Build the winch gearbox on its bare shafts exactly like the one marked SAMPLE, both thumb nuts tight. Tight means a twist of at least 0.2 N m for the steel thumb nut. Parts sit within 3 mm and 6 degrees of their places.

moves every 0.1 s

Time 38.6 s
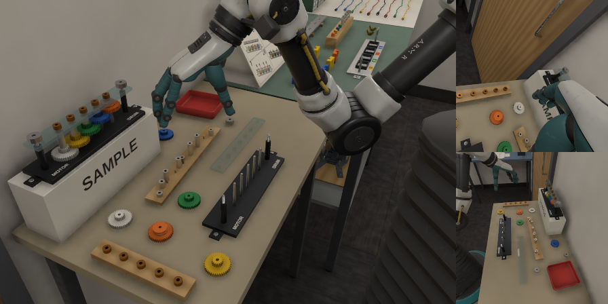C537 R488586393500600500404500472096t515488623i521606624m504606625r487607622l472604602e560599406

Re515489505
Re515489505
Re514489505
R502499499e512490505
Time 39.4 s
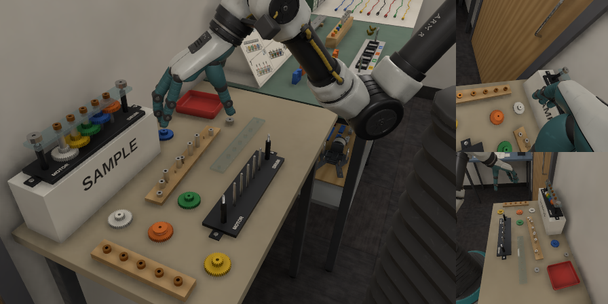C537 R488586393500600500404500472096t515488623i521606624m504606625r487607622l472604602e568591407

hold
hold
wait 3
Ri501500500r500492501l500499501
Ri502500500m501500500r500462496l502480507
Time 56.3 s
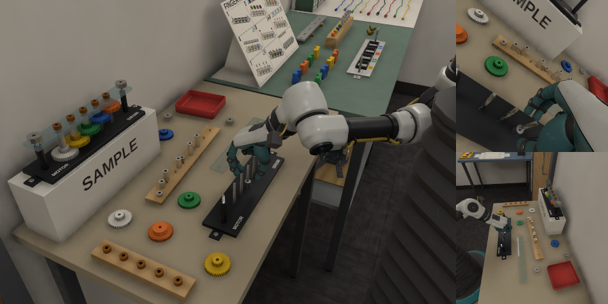C537 R513640419500600501412499547033t515522624i524571625m506570625r490541560l478540555e614602419

hold
Rl500500502
Rr500500502l500500502
Rr500500501
hold
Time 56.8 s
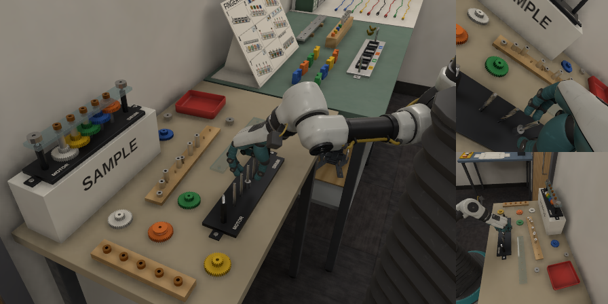C537 R513640419500600501412499547032t515523624i524570625m506570625r490540566l479539560e614602419

hold
R500494499
R501489499
R501482499
R500476499
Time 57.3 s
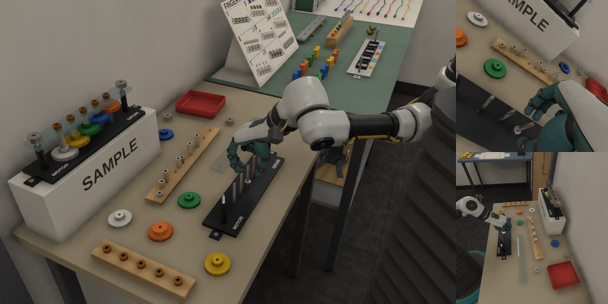C537 R513636419500600501412499547032t515523624i524570625m506570625r490540566l479539560e613602419

R497470503
R492469509
R482478520
R474491530
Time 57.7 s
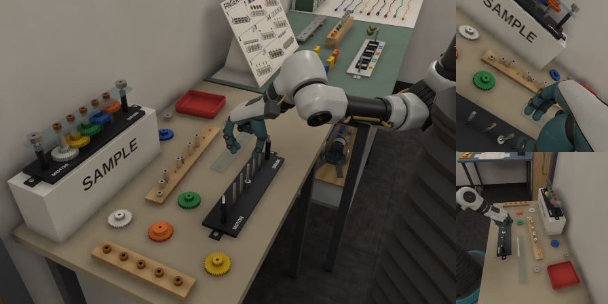C537 R510625423500600501412499547032t515523624i524570625m506570625r490540566l479539560e607600427

R470498536500501500500
R469500538
R470500538
R469499539500500500500
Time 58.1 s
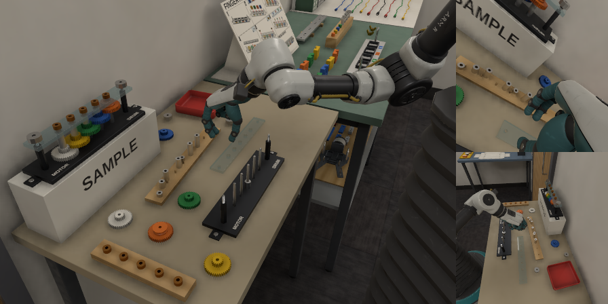C537 R499626437500600500412500548032t515523624i524570625m506570625r490540566l479539560e596592445

R470500538
R472502536
R476506532
R481511527
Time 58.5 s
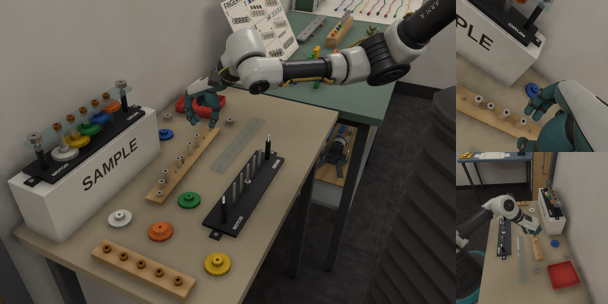C537 R485627454501600500412501548032t515523624i524570625m506570625r490540566l479539560e587586452

R488518516
R495522506
R499519499
R501512498
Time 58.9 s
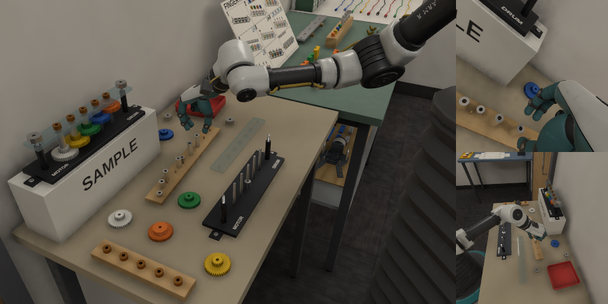C537 R482635459500600500412500548032t515523624i524570625m506570625r490540566l479539560e585587449

hold
R501501499
hold
hold
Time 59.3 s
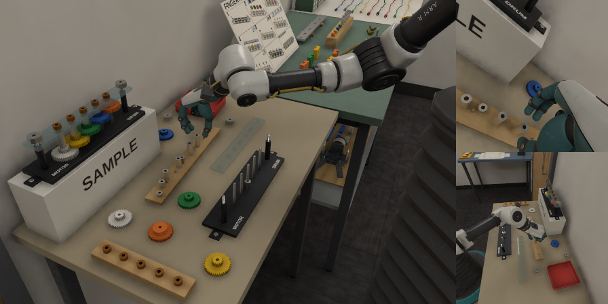C537 R482637459500600500412500548032t515523624i524570625m506570625r490540566l479539560e585587448

hold
R500501499
R500505500
R499509500
